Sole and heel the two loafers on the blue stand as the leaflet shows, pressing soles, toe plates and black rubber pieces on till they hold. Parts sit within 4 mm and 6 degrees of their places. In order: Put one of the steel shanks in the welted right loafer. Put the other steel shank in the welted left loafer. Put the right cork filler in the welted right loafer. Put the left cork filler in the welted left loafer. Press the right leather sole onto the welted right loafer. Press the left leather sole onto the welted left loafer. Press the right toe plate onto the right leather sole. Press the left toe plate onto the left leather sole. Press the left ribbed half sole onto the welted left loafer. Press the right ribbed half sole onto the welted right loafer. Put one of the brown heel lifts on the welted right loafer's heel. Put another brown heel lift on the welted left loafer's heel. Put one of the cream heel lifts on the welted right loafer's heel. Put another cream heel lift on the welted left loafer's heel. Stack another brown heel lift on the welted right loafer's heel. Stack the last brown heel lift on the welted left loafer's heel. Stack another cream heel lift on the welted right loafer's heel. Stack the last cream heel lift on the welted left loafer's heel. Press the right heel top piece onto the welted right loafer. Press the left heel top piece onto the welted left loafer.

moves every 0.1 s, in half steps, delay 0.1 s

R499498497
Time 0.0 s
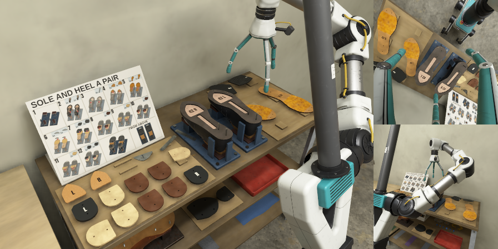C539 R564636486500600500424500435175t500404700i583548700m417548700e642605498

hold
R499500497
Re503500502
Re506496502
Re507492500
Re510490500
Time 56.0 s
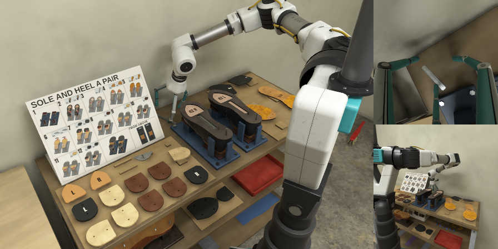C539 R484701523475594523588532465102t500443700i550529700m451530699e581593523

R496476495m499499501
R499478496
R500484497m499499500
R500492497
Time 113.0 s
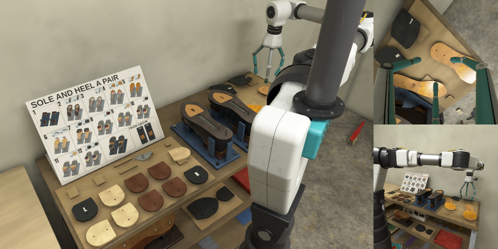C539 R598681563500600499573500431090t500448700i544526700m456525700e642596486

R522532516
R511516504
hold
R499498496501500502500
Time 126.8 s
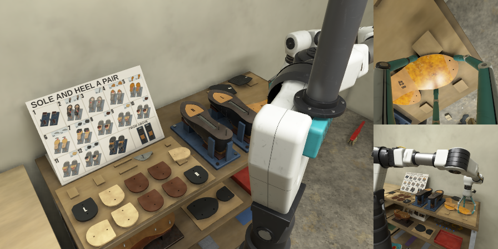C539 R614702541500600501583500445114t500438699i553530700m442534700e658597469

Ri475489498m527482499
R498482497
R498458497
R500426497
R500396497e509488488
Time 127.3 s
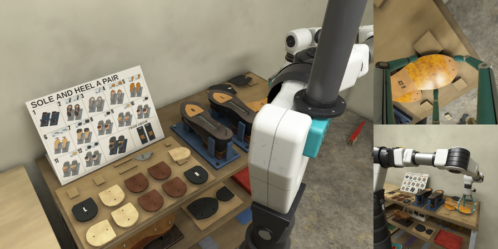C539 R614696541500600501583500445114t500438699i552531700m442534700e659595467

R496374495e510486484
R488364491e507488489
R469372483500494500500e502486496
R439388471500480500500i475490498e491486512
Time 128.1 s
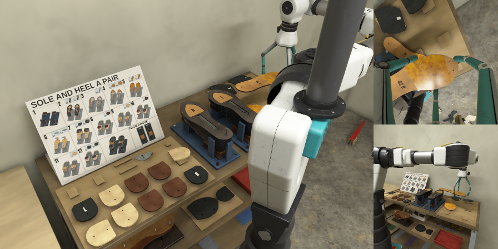C539 R595664532500600501595501468114t500438699i552531699m441534699e659592468

R372494440500436503500
R375496440500432503500
R378498441500430503500e455510553
R380498444501430504500e446512555
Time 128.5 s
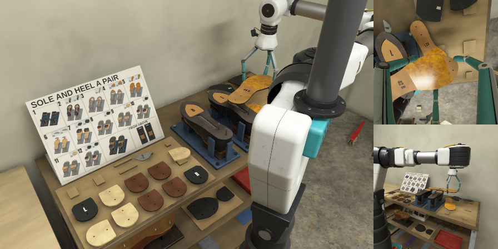C539 R573664523498600501600501508114t500438699i551531699m441534699e651592477

R380496444501430504500
R383496444502430503500
R382496443502430503500
R382496443502430503500
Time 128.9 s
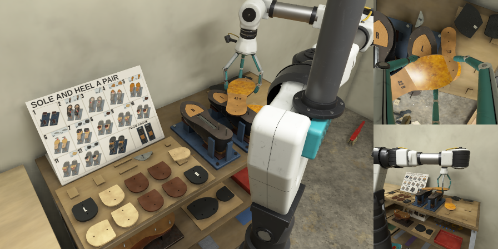C539 R555664515497600501590502544114t500438699i551531699m441534699e643593485

R378498441502430503500t499518500i476490499
R376496442502432503500t499518500
R378496441502436503500t499518500i477490499
R380498441502440503500t499518500
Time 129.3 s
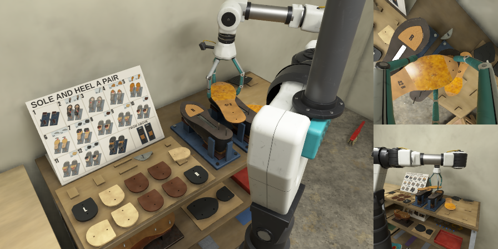C539 R533664505495600501564502577114t500439699i551531699m441534699e628594496

R390498444502448503500t499518500e400504540
R402500452501458502500t499518500m528483500e406498533
R421502460501468502500t498518500e426502522
R441506470501476502500t498518500m529483499e445506515
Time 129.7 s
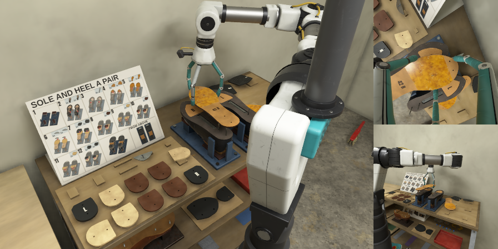C539 R514664497494600501538502592114t500439699i551531699m441534700e609595504

R460508478501484502500t498517500e466506509
Rt498517500i478491499
R492500493t498517500
Rt498517500
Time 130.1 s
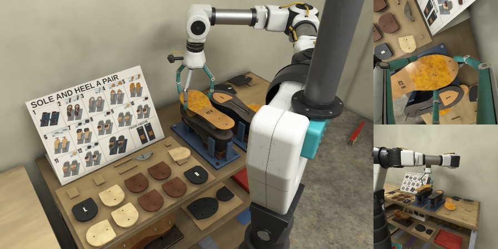C539 R507666493493600501530501595114t500439699i551531699m441534700e600596506

Rt498517500
Rt498517500
Rt498517500
Rt498517500
Rt498517500
Rt498517500
Rt498517500
Rt498517500
Rt498517500
Rt498517500
Rt498517500i478492499
Rt498517500
Rt498517500
Rt498517500i478491499m529483499
R499496496497498502500t498517500
R499496496497496502500t498517500
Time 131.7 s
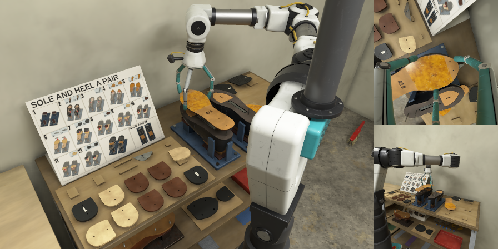C539 R507666493493600501529502596114t500439699i551532699m441535699e600596506

Rt498517500
R499498496498498501500t498517500
R499498496t498516500
Rt498516500
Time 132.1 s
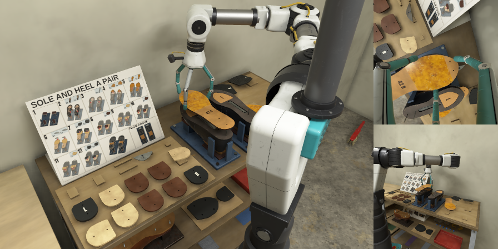C539 R507666493491600499528503596114t500439699i551532699m441535699e601596506

Rt498516500
Rt498517500
Rt498517500
Rt498516500i477492499
Rt498516500
Rt498516500
Rt498516500
Rt498516500
Rt498516500
Rt498516500
Rt498516500
Rt498516500
R502498496t498516500
R503502498t498516500
R503506498t498516500
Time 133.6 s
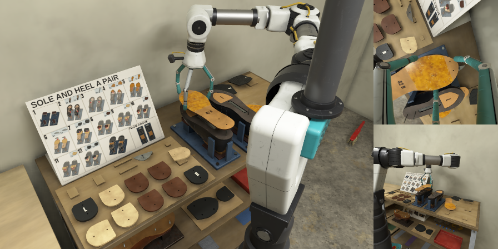C539 R507666493491600499528503596114t500439699i551532699m441535699e601596506

R502510499t498516500
R500510497t498516500
R500510497t498516500
R500508497t498516500
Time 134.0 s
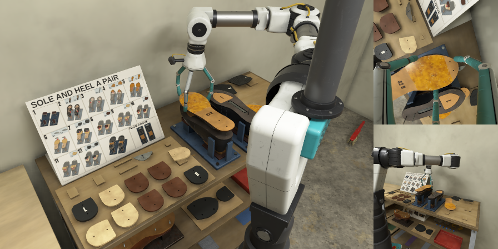C539 R507668493491600499528503596113t500439699i551532699m441535699e601597506

R500508497t498516500
R500510497t498516500
R500510497t498516500
R500510497t498516500i479490499m532481499
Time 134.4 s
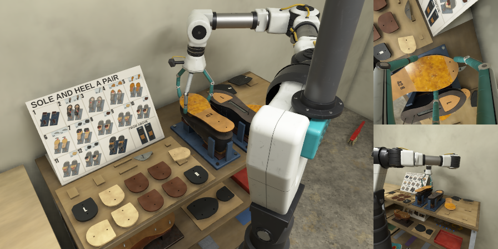C539 R507670493491600499528503596087t500447700i538528699m458525699e601597506

R500508497t499526496i482481496m524486496
R502510496t499527496i482481496m521487497
R502510496t500524496i477483494m518488495
R502510496t500517497i479489495m515490496
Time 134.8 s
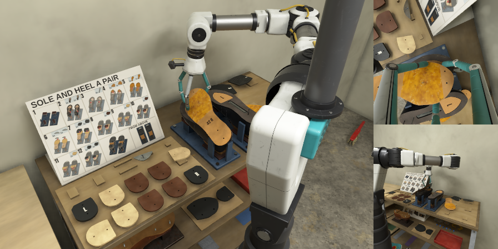C539 R507672493491600499528503596037t500472696i522511696m480512696e601598506

R500510497t500516498i482491496m514492497
R500510497t500513498i490493498m512494498
R500510497t500511499i490494498m510494498
R500494497t500511499i489494497m512493497
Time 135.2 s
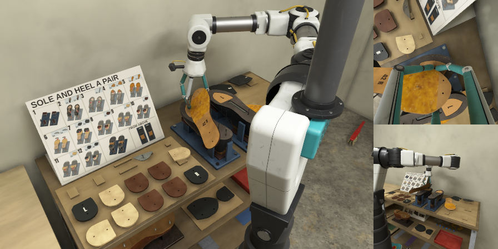C539 R507674493491600499528504596005t500489695i505502694m492505695e601598506

Rt500510498i488494496m513492496
Rt500511498i487493496m515491495
Ri488494495
hold
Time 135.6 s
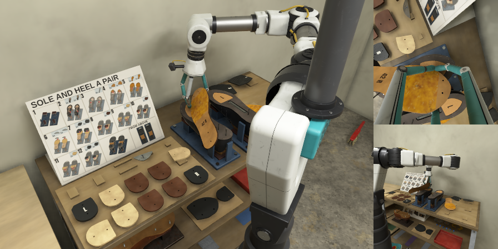C539 R507674493491600499528504596001t500493695i503501695m491505696e601598506

Rm516491493
hold
R499500496
R499502496
R500504497
R500504497
R502504496
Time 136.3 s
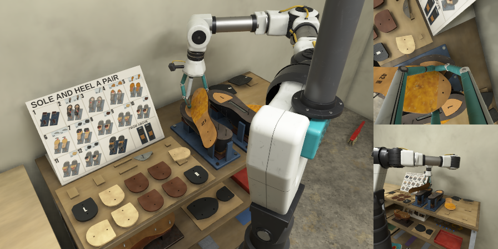C539 R507674493491600499528504596000t500494696i502501695m490505697e601598506

R502506496
R500506497
hold
R500502497
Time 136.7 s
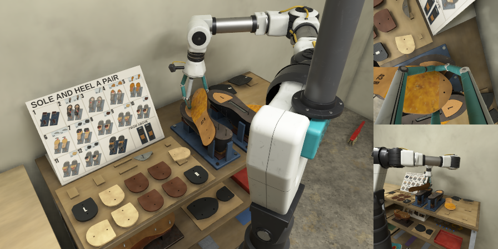C539 R507675493491600499528504596000t500494696i502501695m490505697e601599506

hold
hold
hold
R501496494
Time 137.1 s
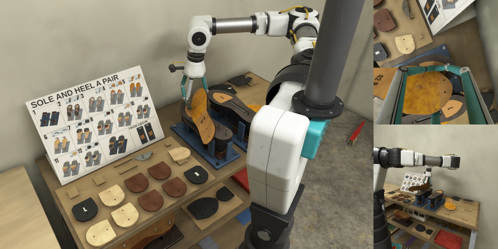C539 R507675493491600499528504596000t500494696i502501695m490505697e601599506

R501488494
R502460496
R500436497
R500442497
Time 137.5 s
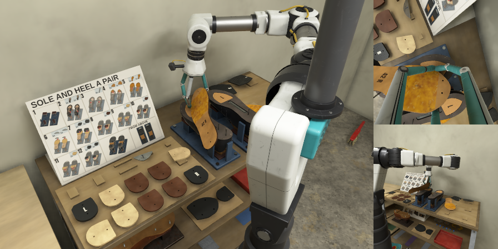C539 R507672493491600499528504596001t500494696i502501695m490505697e601598506

R500464497
hold
hold
hold
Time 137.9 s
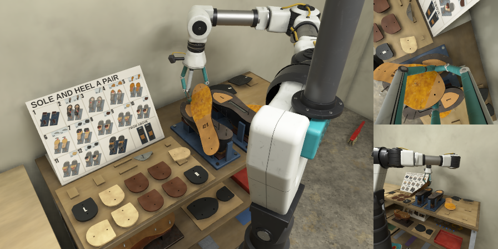C539 R507666493491600499528503596000t500493696i501502694m491505697e601597506

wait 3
R502498499500502500500
R504500502500506500500
R507502505500508500500
R508502507502510499500
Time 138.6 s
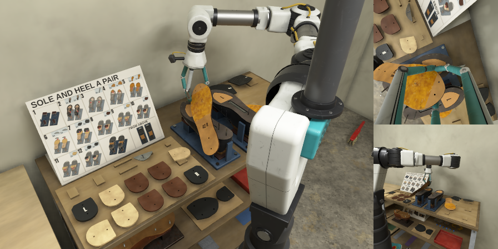C539 R508666494491600499531504595000t500493696i501502694m491505697e602597505

R508502507502512499500
R511504507500512500500
R512504509500514500500
R513504510500514500500
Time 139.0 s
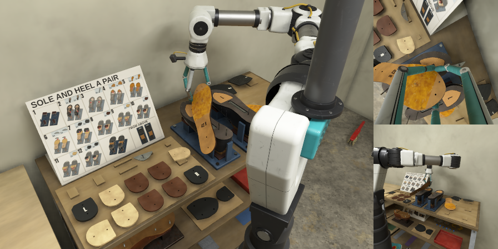C539 R509667495491600500536503593000t500493696i501502694m491505697e603597505

R513504510503514500500
R515504509503516500500
R516504508500516500500
R516504508500516500500
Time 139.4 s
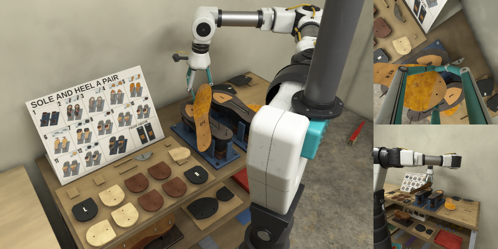C539 R511668497491600501545503589000t500493696i501502694m491505697e606597505

R516506508500516500500
R519506508500518500500
R519506508500518500500
R519506508500518500500
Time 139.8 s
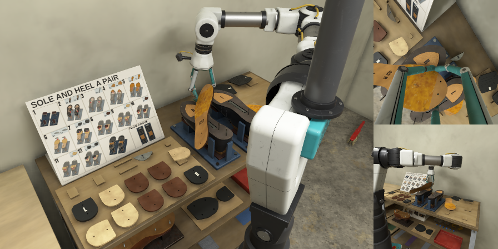C539 R514670499491600501554504584000t500493696i501502695m490504697e609597504

R519506505502516499500
R519504505502516499500
R518502501502516499500
R519498498500516500500
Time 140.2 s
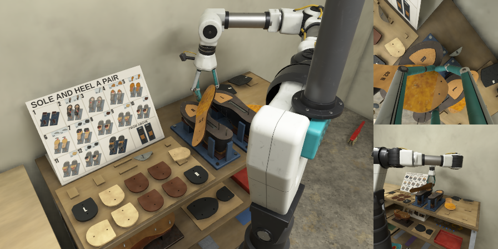C539 R518671501492600503562503578000t500493696i501502695m490504697e612597503

R519498495500516500500
R518496494500516500500
R515498493500514500500
R515498493500514500500
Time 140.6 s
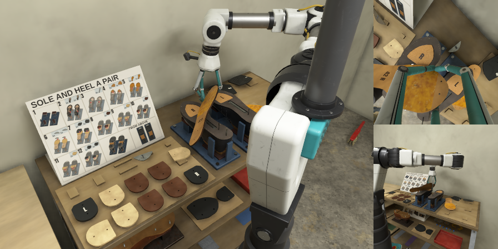C539 R521671500492600503570503571000t500493696i501502695m490504697e616597501

R515498493500512500500
R513496495502512499500
R511498494502510499500
R508498494500508500500
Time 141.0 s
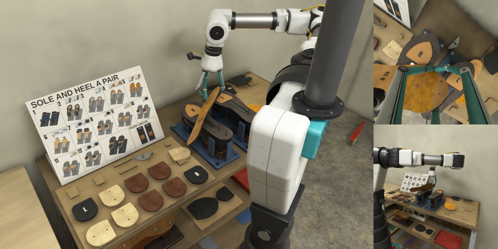C539 R523671500492600504575503566000t500493696i501502694m490504697e617596501

R506498495
R505498496500502500500
hold
hold
hold
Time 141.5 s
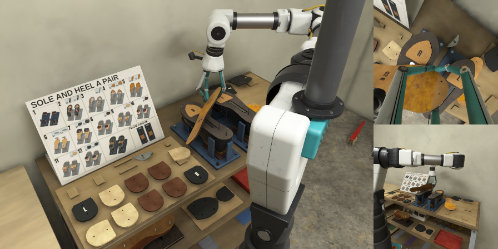C539 R524671500492600504577503564000t500493696i501502695m490504697e618596500

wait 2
R500498497
R500500497
R500504497
R500506497
hold
R500504497
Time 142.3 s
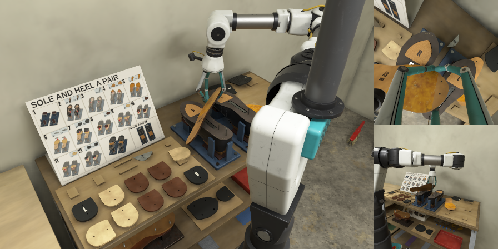C539 R524672500492600504576503564000t500493696i501502695m490504697e618596500

hold
hold
hold
Rt500507497i491494496m515493494
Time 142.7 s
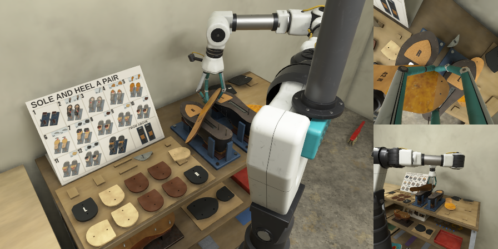C539 R524673500492600504576504564000t500493696i501502695m490504697e618596500

Rt500486505i511505505m496504503
Rt500445510i551528512m459525509
Rt500423506i567539507m432541504
Rt500438498i565538497m439536498
Rt500464493m465520493
